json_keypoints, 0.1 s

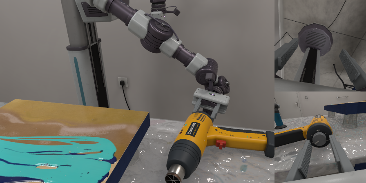R 551 -450 796, -13 -99 -2, -98 13 18, 42. L 309 -1 921, 0 0 -100, 0 -100 0, 104. Camera 609 -1075 1169, -35 84 -41, 94 34 -9
{"right": {"points": [566.6, -330.9, 797.6, 581.2, -453.8, 790.2, 520.6, -445.9, 801.3]}, "left": {"points": [309.2, -1.7, 1040.7, 308.9, -63.4, 920.6, 308.9, 60.6, 920.9]}}

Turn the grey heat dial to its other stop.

{"right": {"points": [564.7, -343.1, 795.7, 580.4, -466.0, 790.2, 519.7, -458.5, 801.0]}, "left": {"points": [309.1, -1.4, 1040.7, 309.0, -63.2, 920.6, 309.0, 60.8, 920.8]}}
